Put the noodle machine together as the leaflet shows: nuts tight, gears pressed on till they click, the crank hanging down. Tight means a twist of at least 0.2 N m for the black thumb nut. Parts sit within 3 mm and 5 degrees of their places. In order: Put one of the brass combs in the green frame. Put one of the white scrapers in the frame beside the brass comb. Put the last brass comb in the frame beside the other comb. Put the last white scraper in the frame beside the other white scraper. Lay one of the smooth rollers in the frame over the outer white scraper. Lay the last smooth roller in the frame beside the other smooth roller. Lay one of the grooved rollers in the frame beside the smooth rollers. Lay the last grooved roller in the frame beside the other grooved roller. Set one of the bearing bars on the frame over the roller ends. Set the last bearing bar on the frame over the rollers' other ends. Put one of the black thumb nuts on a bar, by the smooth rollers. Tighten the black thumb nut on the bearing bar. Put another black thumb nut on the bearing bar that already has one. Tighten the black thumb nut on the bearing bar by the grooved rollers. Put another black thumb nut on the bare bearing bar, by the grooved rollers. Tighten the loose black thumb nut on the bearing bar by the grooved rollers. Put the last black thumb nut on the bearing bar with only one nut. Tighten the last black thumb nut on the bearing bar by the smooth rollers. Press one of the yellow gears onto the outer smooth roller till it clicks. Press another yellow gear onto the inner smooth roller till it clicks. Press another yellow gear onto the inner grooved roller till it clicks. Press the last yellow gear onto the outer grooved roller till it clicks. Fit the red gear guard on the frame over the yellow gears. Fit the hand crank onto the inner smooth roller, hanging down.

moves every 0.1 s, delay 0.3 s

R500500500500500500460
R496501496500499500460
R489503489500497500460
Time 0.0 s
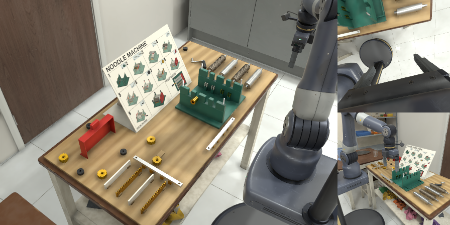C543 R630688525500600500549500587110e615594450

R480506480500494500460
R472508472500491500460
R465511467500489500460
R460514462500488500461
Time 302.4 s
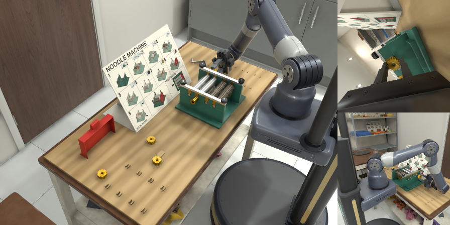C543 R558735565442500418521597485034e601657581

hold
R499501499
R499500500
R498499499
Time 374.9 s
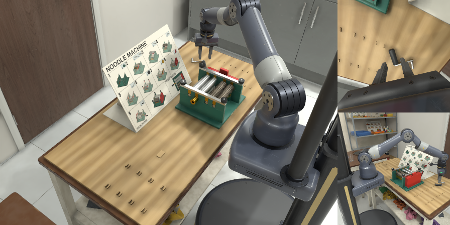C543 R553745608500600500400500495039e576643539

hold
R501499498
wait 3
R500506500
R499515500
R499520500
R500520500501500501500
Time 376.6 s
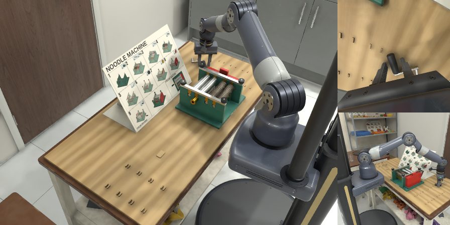C543 R552756608500600500400500495039e575649542

hold
R500500499
hold
R500499499
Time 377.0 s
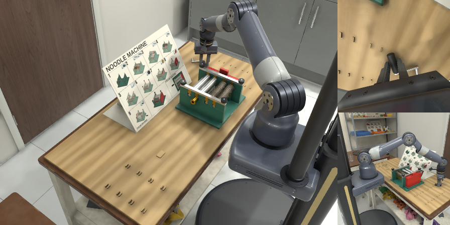C543 R553756608500600500400500495019e575649542

R500494499
R500488499
R500485499
R500487499
R500492499
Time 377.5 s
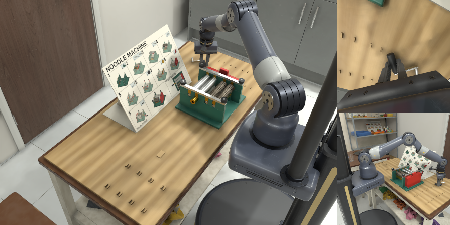C543 R552754608500600500400500495019e575648541

hold
hold
hold
R500489499500501500500
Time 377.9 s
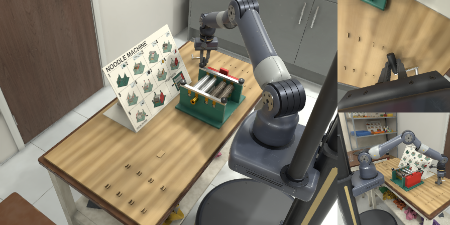C543 R552750608500600500400500495019e575646540

R501477499500502500500
R501463499500503500500
R500453500500504500500
R499445499500505500500
R499442497500506500500
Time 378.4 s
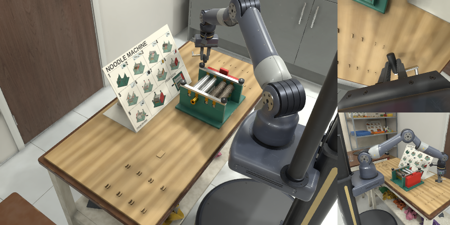C543 R552742608500600500400500497019e576641538

R498443490500507500500
R497450480500507500500
R494463465500507500500
R492477452499507500500
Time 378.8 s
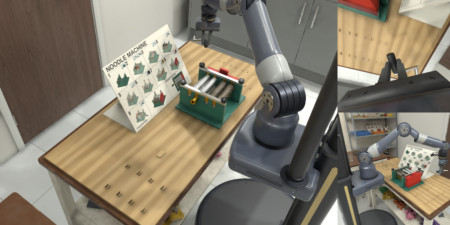C543 R552718606500600501400500506019e578629531

R492490445499507500500
R492498440500507500500
R491502438500507500500
R491503438499507500500
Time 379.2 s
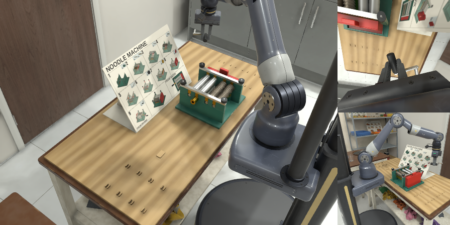C543 R548707588500600500401500517019e578613516

R492504439499507500500
R492504438499507500500
R492504439500506500500
R492504439500506500500
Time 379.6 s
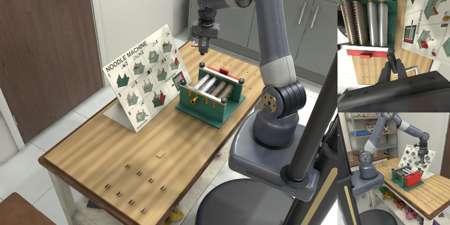C543 R544708561500600501404500528019e579602500

R492503440499507500500
R492502441499507500500
R492502440499506500500
R492502440499506501500
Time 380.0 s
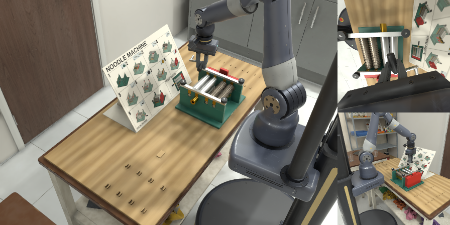C543 R540710534500600501407500537019e581596485

R491505441499507501500
R490511445499507500500
R491521453499507500500
R493530463499506500500
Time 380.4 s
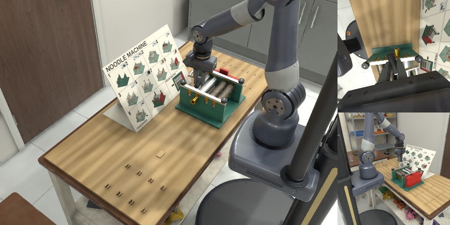C543 R536712508500600501411499547019e585593473

R495534476499505500500
R497533488500504501500
R499528496500503501500
R500522499500502500500
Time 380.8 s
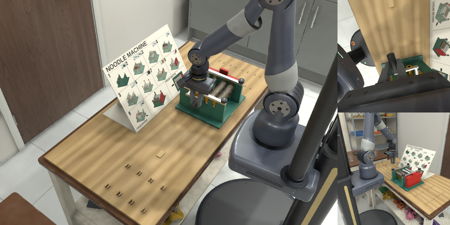C543 R533724492501600500416500554019e576595472

R500515501
R501509501500501500500
hold
R501501500
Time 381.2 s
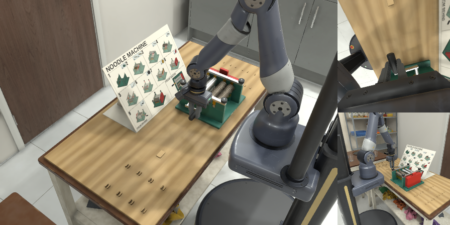C543 R533734490500600500418500557019e566599476

hold
R500499500
hold
R502499502
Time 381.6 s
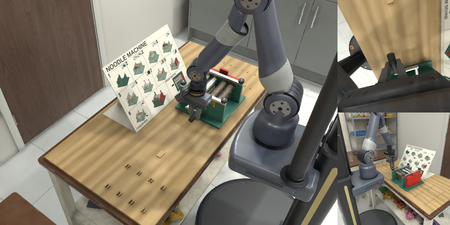C543 R533735491500600500418500558019e565600477

R504500505499500500500
R504500505
R504500504
R503501503
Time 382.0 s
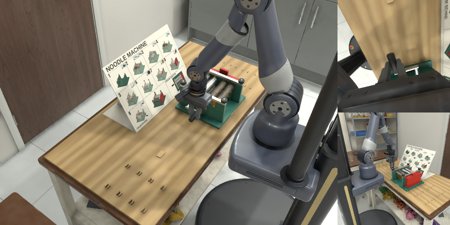C543 R534735491500600500418500558019e566600477

R502501502
hold
R502499500
R502498500
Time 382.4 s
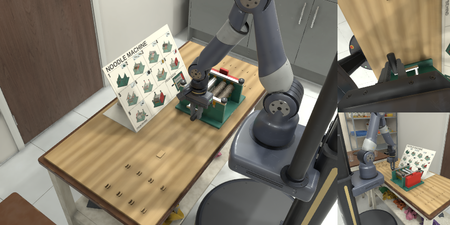C543 R535736493500600499418501558019e566600478

R501498501
R500499501500500499500
R500500501
R501500501
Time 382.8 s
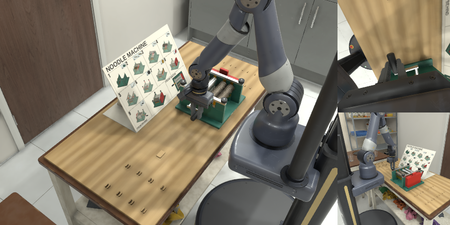C543 R535735493500600499418501557019e566600478

R502499502
R503499502
R502499502
hold
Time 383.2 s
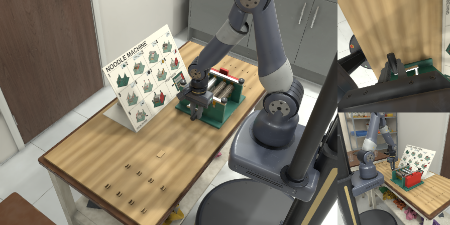C543 R535735493501600499418501557019e566600478

R501500501
hold
hold
hold
hold
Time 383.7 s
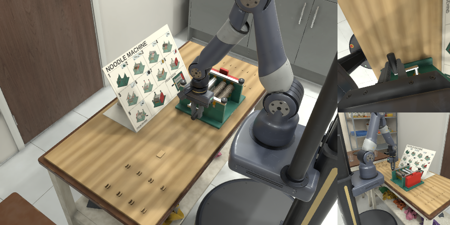C543 R535735494501600499418501557019e566600479

hold
R501500501
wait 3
R502499503
R504499506
R505499507
R505500506
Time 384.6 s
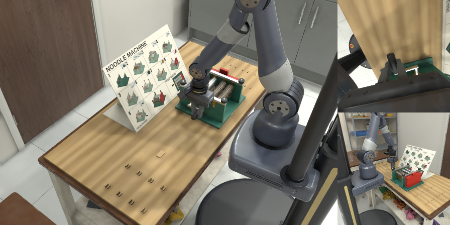C543 R536736494501600499418501557019e566600479

R504500505
R504500505
hold
R502499501500500500508
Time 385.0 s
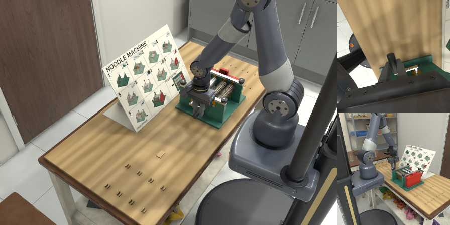C543 R537736497501600499418501558019e567600480

hold
R501500500
R500503500
R501507500
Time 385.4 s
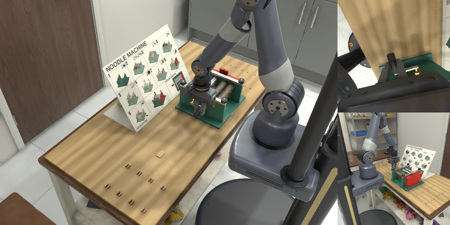C543 R538735498501600499418501557019e568600481

R501510501
R500512502
R498514503
R495515504
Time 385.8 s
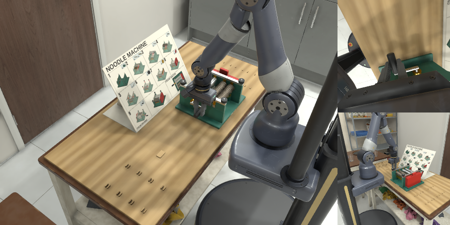C543 R538737498501600500418501557020e565601482

R493515506
R491514507
R489512508
R488510509
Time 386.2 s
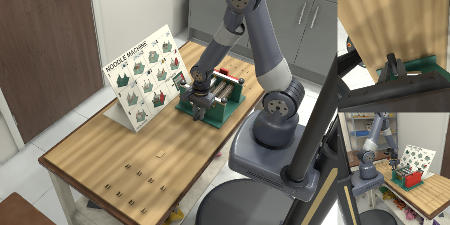C543 R537744499501600499418502558020e559606487

R488507509
R487505509
R489503508
R491502507
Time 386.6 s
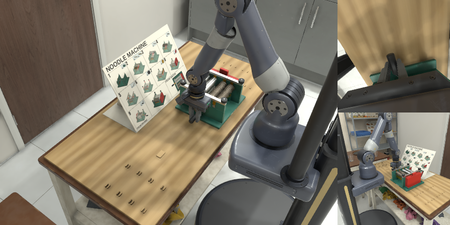C543 R533749502501600499418501558020e553610490

R493501506
R495500504
R497499502
hold
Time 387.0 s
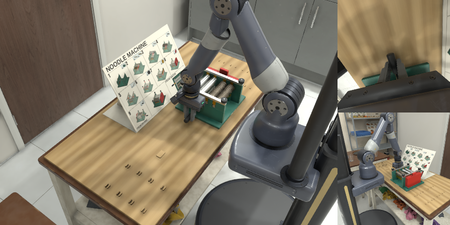C543 R529751505501600499418501558020e551612492

hold
R501499500500500500514
R501499500500500500511
hold
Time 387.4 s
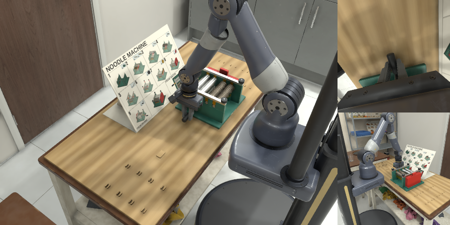C543 R527751506501600499418501557020e551613492

R501500500
R501499500
R501492500
R501484500500500500530
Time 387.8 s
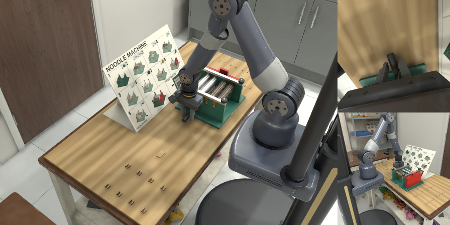C543 R527751506501600499418501557031e551613492

R503475499
R505469497
R510465493
R515464490
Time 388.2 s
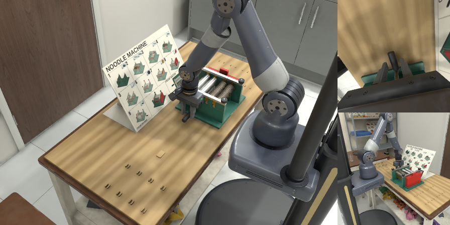C543 R528745506501600499418501557044e556608489

R516469490
R513476492
R508484494
R506489495
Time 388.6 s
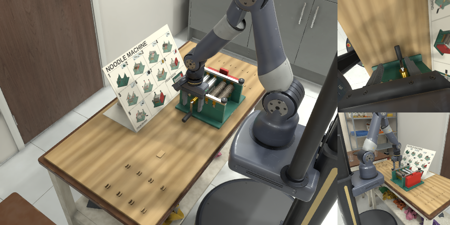C543 R534729502501600500418501557061e570599480

hold
hold
hold
hold
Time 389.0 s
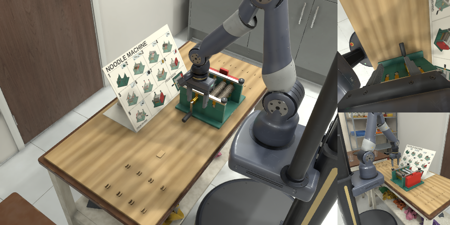C543 R536725500501600500418501557061e576596477

R499494494
R498488488
R496482481
R495478477
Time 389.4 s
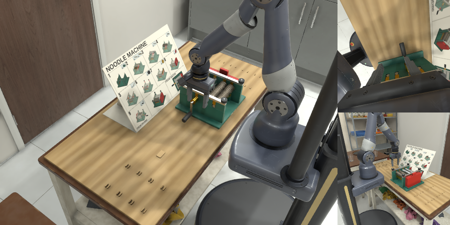C543 R535724500501600499418501557061e576596476

R495476475
R496476476
R497480480
R498484484
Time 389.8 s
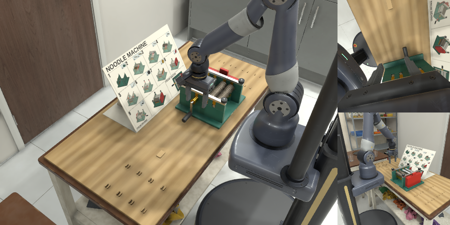C543 R533715490501600500418501557061e584593468

R498489489
R499493493
R500497497
hold
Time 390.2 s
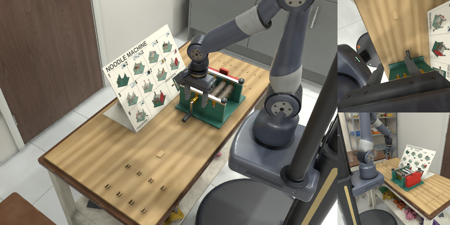C543 R532708483501600500418501557061e590591465

hold
hold
hold
hold
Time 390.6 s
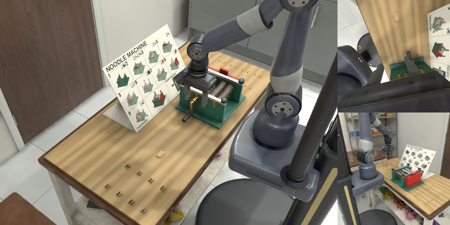C543 R531707482501600500418501557061e591591464

hold
hold
hold
hold
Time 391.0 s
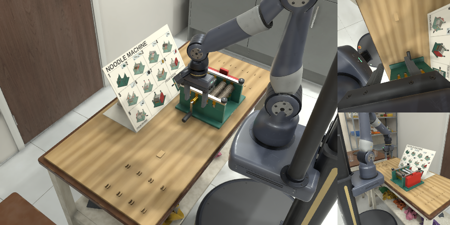C543 R532707482501600499418501557061e591591464

hold
hold
hold
hold
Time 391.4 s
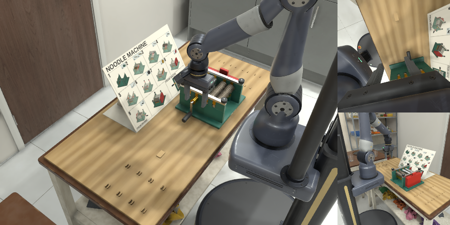C543 R532707482501600499418501557061e591591464

done
